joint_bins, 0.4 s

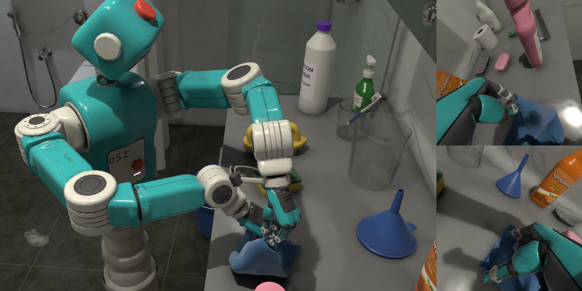R joints 95 8 -91 78 -102 52 -128, 393 113 35, -22 27 -94, 87 50 -5, 44, tips 10 -6 82, 10 66 83, 4 28 49, -6 27 43, -14 26 39. L joints 119 18 -108 60 107 -63 47, 474 41 125, -18 -27 -95, -98 0 18, 0, tips 8 -26 81, 11 -36 82, 4 -30 42, -6 -28 37, -14 -28 34. Torso joints 324. Camera 789 -336 654, -62 53 -58, 65 76 1

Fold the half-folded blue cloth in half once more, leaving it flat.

123 131 124 134 120 123 134 177 128 128 128 128 128 128 128 128 128 128 128 128 128 128 128 128 128 128 128 128 128 128 0 128 128 128 128 128 128 128 128 128 128 128 128 128 128 128 128
